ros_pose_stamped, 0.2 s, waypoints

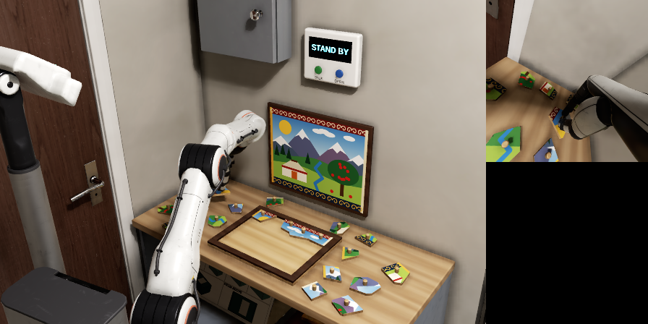R 769 293 76, 1 5 -100, 36 93 5, 0, tips 21 50 177, 23 79 179, 9 64 91, -15 60 81, -31 59 74. Base. Camera -583 -567 952, 78 44 -45, 47 -88 -5
pose: {position: {x: 0.7686, y: 0.2926, z: 0.0758}, orientation: {x: 0.184, y: 0.983, z: 0.026, w: 0.000}}
gripper: {position: 0.0000}
thumb: {thumb_x: 0.0212, thumb_y: 0.0505, thumb_z: 0.1767}
index: {index_x: 0.0228, index_y: 0.0787, index_z: 0.1788}
middle: {middle_x: 0.0091, middle_y: 0.0636, middle_z: 0.0914}
ring: {ring_x: -0.0147, ring_y: 0.0598, ring_z: 0.0814}
little: {little_x: -0.0308, little_y: 0.0586, little_z: 0.0742}
base: {forward: 0.0000, left: 0.0000, turn_left: 0.000}

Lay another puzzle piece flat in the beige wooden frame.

pose: {position: {x: 0.7633, y: 0.2723, z: 0.0852}, orientation: {x: 0.304, y: 0.952, z: 0.023, w: 0.007}}
thumb: {thumb_x: 0.0215, thumb_y: 0.0575, thumb_z: 0.1748}
index: {index_x: 0.0239, index_y: 0.0722, index_z: 0.1764}
middle: {middle_x: 0.0090, middle_y: 0.0629, middle_z: 0.0917}
ring: {ring_x: -0.0148, ring_y: 0.0595, ring_z: 0.0812}
little: {little_x: -0.0298, little_y: 0.0580, little_z: 0.0746}
